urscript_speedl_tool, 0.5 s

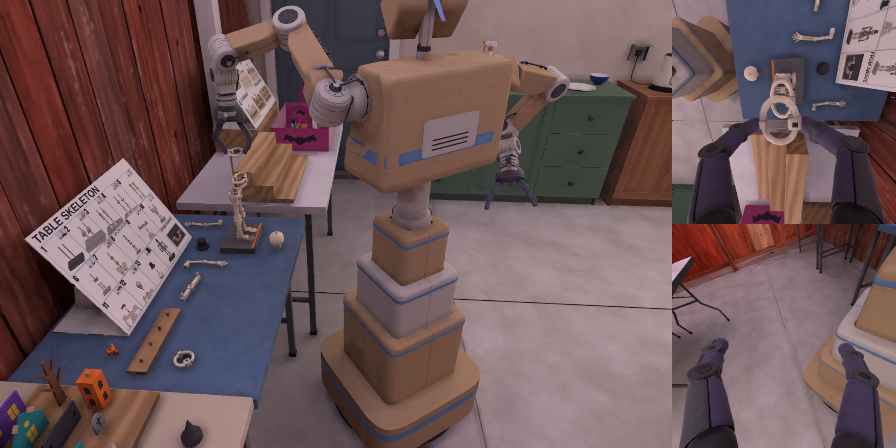R 575 718 1282, -16 51 -85, -91 26 33, 126, tips 0 -74 146, 0 74 147. L -327 535 1318, 1 100 -2, -100 1 3, 43, tips 0 26 146, 0 -33 146. Base. Camera 881, 0 53 85, 100 1 0

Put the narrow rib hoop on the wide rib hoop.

speedl(in_tool([0.000, 0.000, 0.000, 0.00, 0.00, 0.00]), a=5) # right
rq_move(0) # right
set_thumb([0.000, 0.000, 0.000]) # right
set_index([0.000, 0.000, 0.000]) # right
speedl(in_tool([0.000, 0.001, 0.015, 0.00, 0.00, 0.00]), a=5) # left
rq_move(199) # left
set_thumb([0.000, 0.000, 0.000]) # left
set_index([0.000, 0.000, 0.000]) # left
set_base([0.000, 0.000, 0.000])
